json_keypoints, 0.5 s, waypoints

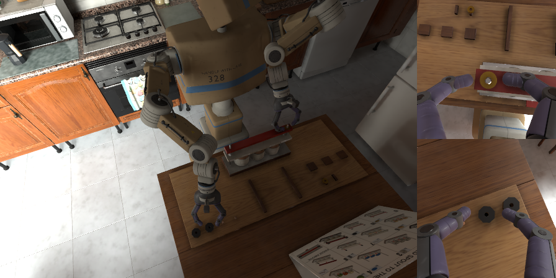R 618 -305 88, 49 -20 -85, -38 -92 0, 45, tips 0 -31 146, 0 31 146. L 405 134 173, 52 8 -85, 14 -99 -1, 38, tips 0 29 130, 0 -25 131. Base. Camera 860 -330 963, -55 14 -82, 35 94 -7
{"right": {"points": [559.4, -281.0, 189.9, 630.4, -274.8, 88.0, 605.6, -335.1, 87.9], "thumb": [0.0, -31.3, 145.8], "index": [0.0, 30.5, 146.4]}, "left": {"points": [342.6, 123.9, 275.4, 409.1, 104.9, 173.2, 400.9, 162.2, 173.6], "thumb": [0.0, 29.2, 129.9], "index": [0.0, -25.4, 131.0]}, "base": [0.0, 0.0, 0.000]}

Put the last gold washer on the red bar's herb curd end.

{"right": {"points": [559.4, -281.0, 190.0, 630.4, -274.7, 88.1, 605.6, -335.1, 88.0], "thumb": [0.0, -31.9, 145.8], "index": [0.0, 30.3, 146.4]}, "left": {"points": [371.8, 134.6, 282.1, 438.6, 114.2, 180.7, 433.1, 168.9, 181.0], "thumb": [0.0, 25.7, 130.0], "index": [0.0, -25.5, 130.9]}, "base": [0.0, 0.1, 0.000]}
